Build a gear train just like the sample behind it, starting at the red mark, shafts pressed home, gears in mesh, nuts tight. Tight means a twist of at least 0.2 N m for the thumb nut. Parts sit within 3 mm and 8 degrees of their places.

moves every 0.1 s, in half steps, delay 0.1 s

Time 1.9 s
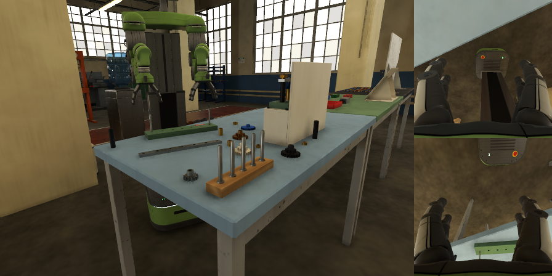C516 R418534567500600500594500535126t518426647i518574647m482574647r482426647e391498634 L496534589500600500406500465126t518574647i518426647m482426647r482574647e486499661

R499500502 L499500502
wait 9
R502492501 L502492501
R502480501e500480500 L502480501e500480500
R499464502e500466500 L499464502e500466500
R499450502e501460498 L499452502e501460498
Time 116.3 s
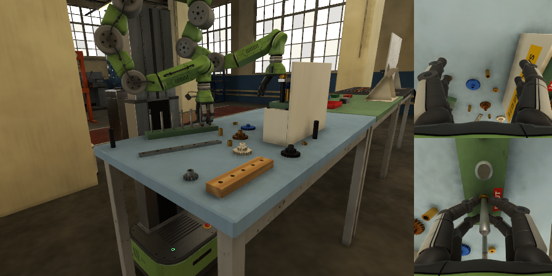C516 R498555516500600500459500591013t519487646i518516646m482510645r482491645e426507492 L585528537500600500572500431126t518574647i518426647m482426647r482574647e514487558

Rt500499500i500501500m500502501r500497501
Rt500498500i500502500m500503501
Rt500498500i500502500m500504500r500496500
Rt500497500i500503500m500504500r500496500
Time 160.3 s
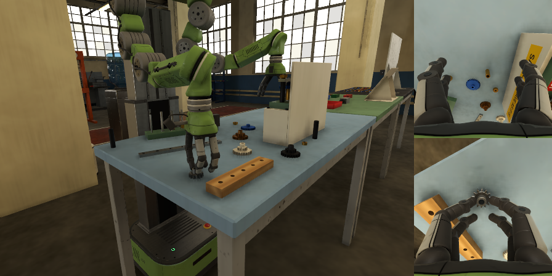C516 R497559391500600500459500591020t518482647i518518648m482516646r482482646e454494455 L585528537500600500572500431126t518574647i518426647m482426647r482574647e514488558

Rt500503499i500494498m500497499r500503499
Rt500507497i500487495m500492497r500508497
Rt500512495i500481492m500487494r500512494
Rt500513495i500480492m500487494r500512494
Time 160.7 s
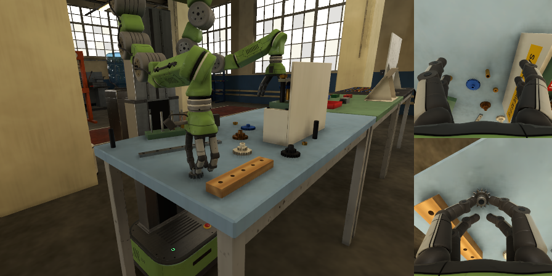C516 R497559391500600500459500591019t518483646i518518647m482509644r482490644e454494455 L585528537500600500572500431126t518574647i518426647m482426647r482574647e514488558

Rm500492496r500508496
Rm500495498r500505498
hold
R499498502t500511496
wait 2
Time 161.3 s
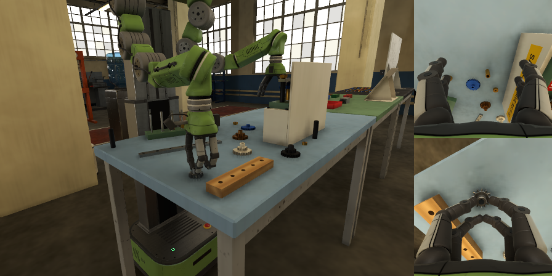C516 R497559391500600500459500591018t518484646i518518647m482506642r482493642e454494455 L585528537500600500572500431126t518574647i518426647m482426647r482574647e514488558

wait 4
Rt500506498i500490496m500498499r500502499
Rt501500500i500499500m500499500r500501500
Rt500499500i500501500m500501500r500499500
Rt500498500i500502500m500502500r500498500
Rt500498500i500503500m500503500r500497500
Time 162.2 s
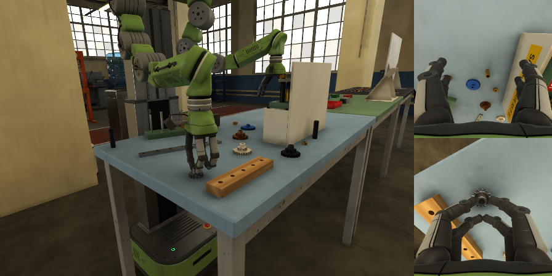C516 R497559391500600500459500591021t518482646i518519648m482507643r482492643e454494455 L585528537500600500572500431126t518574647i518426647m482426647r482574647e514488558

Rt500498500r500498500
Rt500499500m500506501r500496501
Ri500500499m500508502r500493502
R499496502m500509503r500492503
R500496500i500499499m500507503r500493503
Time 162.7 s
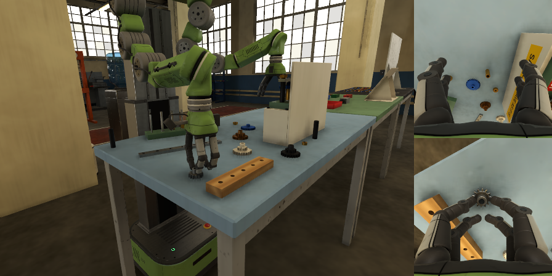C516 R497559391500600500459500591024t518481646i518521647m482513644r482486644e454494455 L585528537500600500572500431126t518574647i518426647m482426647r482574647e514488558

hold
R500498500t500499500m500503501
hold
Rr500499500
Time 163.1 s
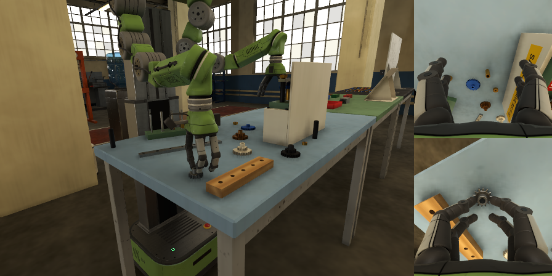C516 R498559391500600500459500591024t518480646i518520647m482520646r482481646e454493455 L585528537500600500572500431126t518574647i518426647m482426647r482574647e514488558

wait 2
Rt500504500i500495500m500495500r500504500
hold
Rt500504500i500495500
Ri500499500m500499500r500501500
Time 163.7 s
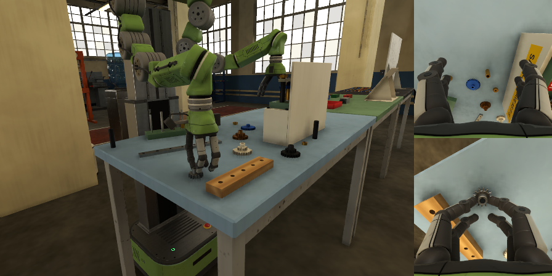C516 R498559391500600500459500591016t518484646i518516647m482515646r482484646e454494455 L585528537500600500572500431126t518574647i518426647m482426647r482574647e514488558

Rt500503499i500495498m500495498r500505498
Rt500508497i500488495m500489495r500511496
Rt500511496i500483493m500484493r500516494
Rm500487495
Rt500511496
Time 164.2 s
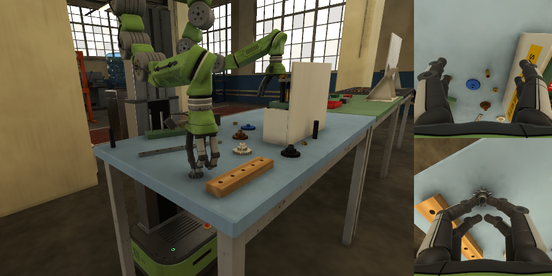C516 R498559391500600500459500591012t518485646i518513645m482506642r482494643e454494455 L585528537500600500572500431126t518574647i518426647m482426647r482574647e514488558

hold
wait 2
Rt500505498i500492498m500496499r500504499
Rt500499500i500499500m500499500r500501500
Ri500501500m500501500r500499500
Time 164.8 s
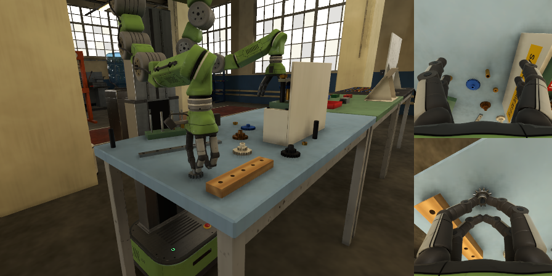C516 R498559391500600500459500591014t518484646i518514646m482506643r482493644e454494455 L585528537500600500572500431126t518574647i518426647m482426647r482574647e514488558

Rt500498500i500501500m500502500r500498500
Rt500498500i500502500m500502500
Rr500498500
hold
Rm500505501r500495501
Ri500501500m500508502r500494502
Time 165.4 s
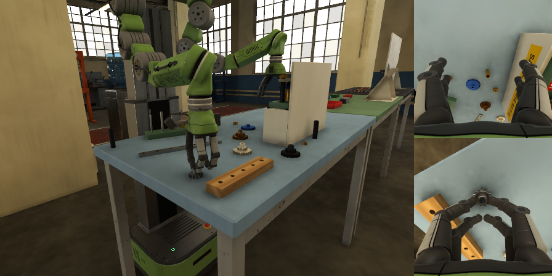C516 R498559391500600500459500591018t518482646i518516646m482510644r482489644e454493455 L585528537500600500572500431126t518574647i518426647m482426647r482574647e514488558

R497500500i500502500m500508502r500493502
Rm500506502
R499500502m500504501r500496501
Rt500502500i500498500m500500501r500501501
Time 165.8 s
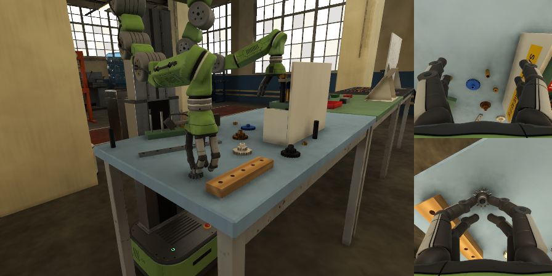C516 R497559391500600500459500591020t518482646i518518646m482517646r482483646e454494455 L585528537500600500572500431126t518574647i518426647m482426647r482574647e514488558

Rt500501500m500499500r500501500
Rt500505499i500492498m500493498r500507498
Rt500503500i500497500m500497500r500502500
Rt500503499i500497499m500497499r500504499
Rt500505498i500493497m500494498r500506498
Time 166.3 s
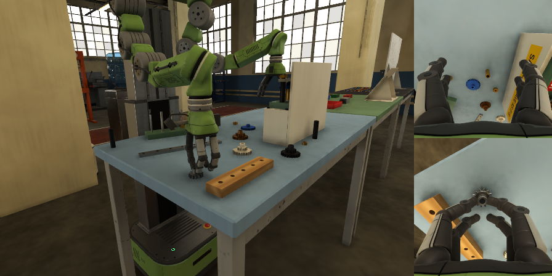C516 R498559390500600500459500591014t518485646i518515646m482513645r482487645e454494455 L585528537500600500572500431126t518574647i518426647m482426647r482574647e514488558

Rt500508497i500488495m500490496r500511496
hold
Rt500508497i500488496m500494498
Rt500509497i500488496r500505499
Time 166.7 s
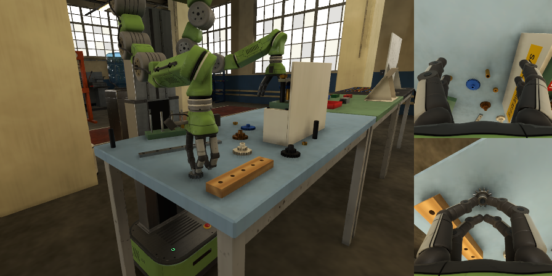C516 R498559391500600500459500591012t518486646i518514646m482507643r482494644e454494455 L585528537500600500572500431126t518574647i518426647m482426647r482574647e514488558

Rm500495499
hold
Rt500507497i500489496m500497499r500503498
Rt500505499i500492498m500500499r500500499
R499496502t500503499i500494498m500502500r500498500
R497492500i500495499m500503501r500497501
R497490500i500496498
R499486502m500502501r500498501
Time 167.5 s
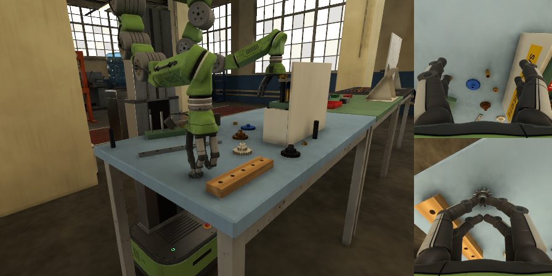C516 R497558390500600500459500591013t518485647i518514646m482509644r482492644e454493455 L585528537500600500572500431126t518574647i518426647m482426647r482574647e514488558

R499482502t500503499
R499480502i500495498
R498480503t500504499i500493498m500499500r500501500
R497480500t500504498
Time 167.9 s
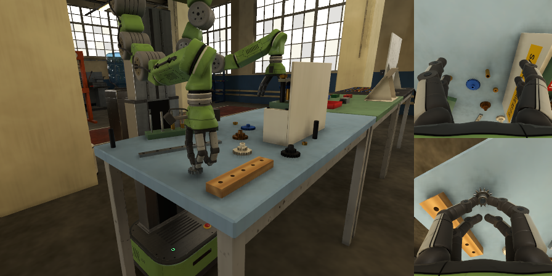C516 R497554391500600500459500591013t518485647i518515646m482510645r482491645e454492455 L585528537500600500572500431126t518574647i518426647m482426647r482574647e514488558

Rt500505498m500498499r500502499
R499494502m500499500r500501500
Rt500504499i500494498
hold
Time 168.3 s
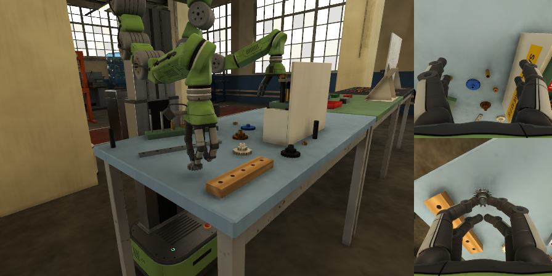C516 R497553391500600500459500591013t518485646i518514646m482509644r482492644e454492455 L585528537500600500572500431126t518574647i518426647m482426647r482574647e514488558

hold
R498498509i500496499m500501501r500499501
R499496519t500503499i500497499m500502501r500498501
R499494529t500502499m500503501r500497501
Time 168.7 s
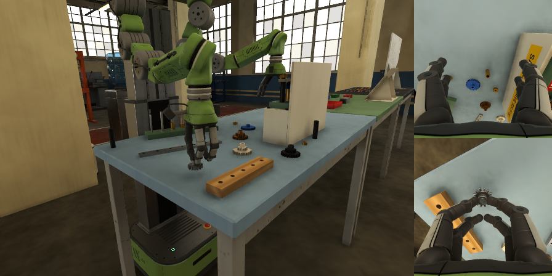C516 R497553392500600500459500591013t518485647i518515647m482509645r482491645e453493456 L585528537500600500572500431126t518574647i518426647m482426647r482574647e514488558

R500494537i500497499
R500494544i500498499m500503500r500497500
R499494552
R499492559i500497499m500501500r500499500
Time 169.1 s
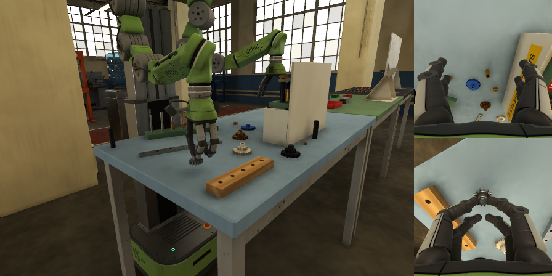C516 R497552400500600500459500591014t518485647i518515647m482512646r482489646e451495463 L585528537500600500572500431126t518574647i518426647m482426647r482574647e514488558

R500490567t500504499i500493498m500496499r500504499
R499490576t500507498i500489497m500493498r500507498
R500490582i500489496m500492497r500508497
R499490586i500491497m500496499r500504499
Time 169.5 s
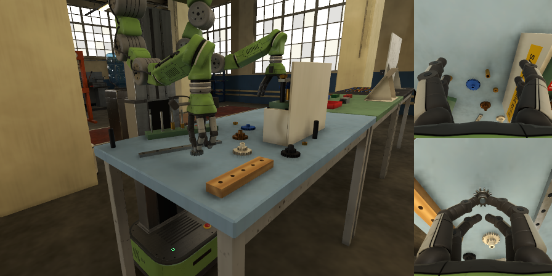C516 R498550417500600500459500591012t518486647i518514647m482507644r482493644e445498474 L585528537500600500572500431126t518574647i518426647m482426647r482574647e514488558

R499490586t500505498i500493497m500500501r500499500
R500490584t500504498i500495498m500502501r500498501
R502488586t500503499i500496499m500503501r500497501
R500484584i500497499m500503501r500497501
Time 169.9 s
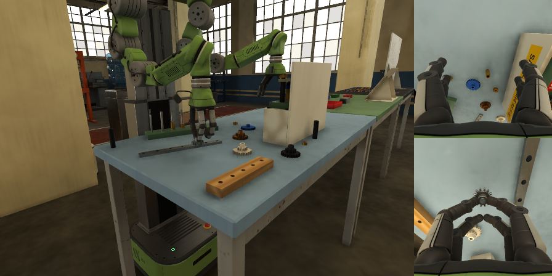C516 R498547435500600499459501591013t518485647i518514647m482509645r482492645e439499484 L585528537500600500572500431126t518574647i518426647m482426647r482574647e514488558

R499478586t500502499m500503501r500497501
R500472584i500497499
R501468583m500502500r500498501
R501466580i500498499
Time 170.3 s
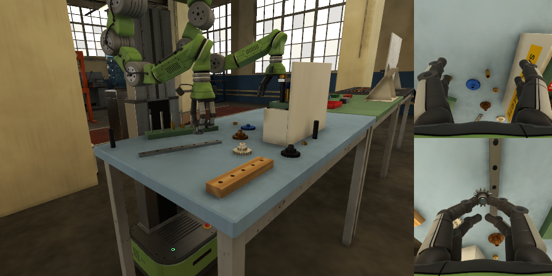C516 R498543451500600499459501591014t518485647i518515647m482511646r482489645e432498490 L585528537500600500572500431126t518574647i518426647m482426647r482574647e514488558

R498466580m500501500
R498468580i500496499m500499500r500501500
R500470582t500503499i500494498m500498499r500502499
R500468582t500504499i500493498m500497499r500503499
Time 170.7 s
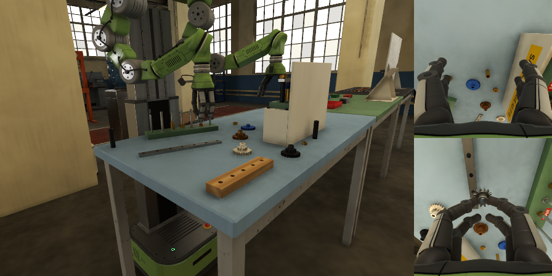C516 R498535468500600499459501591014t518485646i518515647m482512646r482489646e427495493 L585528537500600500572500431126t518574647i518426647m482426647r482574647e514488558

R500468582i500494498
R501470583i500495498m500499500r500501500
R501476583t500503499i500496498m500501500r500499500
R500484582i500497499m500502501
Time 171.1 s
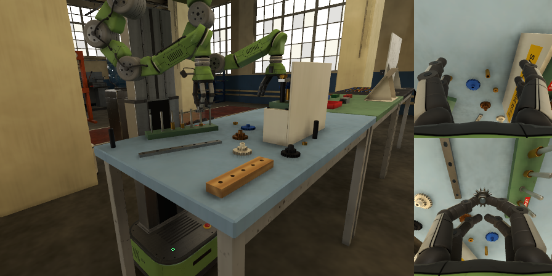C516 R498529486500600499459501591013t518485647i518514647m482510645r482491645e426492493 L585528537500600500572500431126t518574647i518426647m482426647r482574647e515488558

R499490579t500502499r500498500
R501496573m500502501r500498501
R500500567
R499502559i500497499
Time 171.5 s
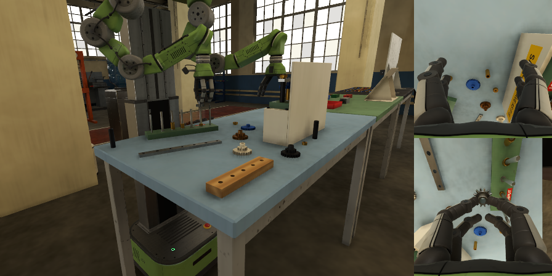C516 R499527502500600499459500591014t518485647i518515647m482511646r482489646e428493493 L585528537500600500572500431126t518574647i518426647m482426647r482574647e515488558

R501500550
R499502542
R498504536
R497506525
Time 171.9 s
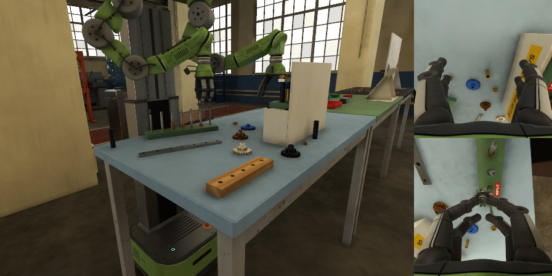C516 R499528512500600500459500591014t518485647i518515647m482512646r482488646e430494493 L585528537500600500572500431126t518574647i518426647m482426647r482574647e515488558

R497504518i500496499
hold
R498500503
hold
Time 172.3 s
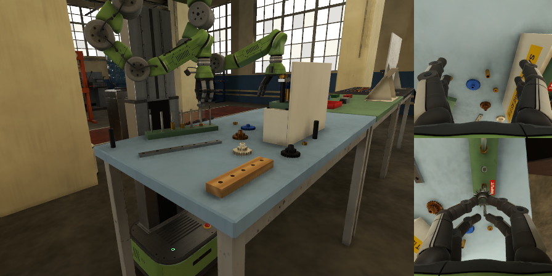C516 R499529516500600500459500591014t518485647i518515647m482512646r482488646e430494493 L585528537500600500572500431126t518574647i518426647m482426647r482574647e515488558

hold
R495502504i500497499
R492506507
R494506505e494498498
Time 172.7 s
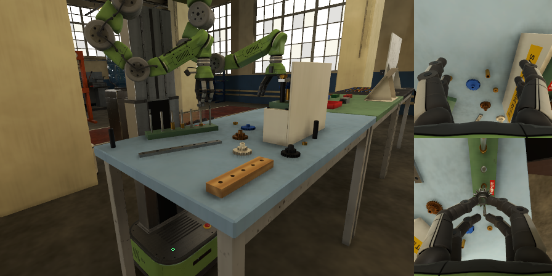C516 R498530516500600500459500591014t518485647i518515647m482512646r482488646e430495493 L585528537500600500572500431126t518574647i518426647m482426647r482574647e515488558

R494506501t500502500
R496506499
R497506500
hold
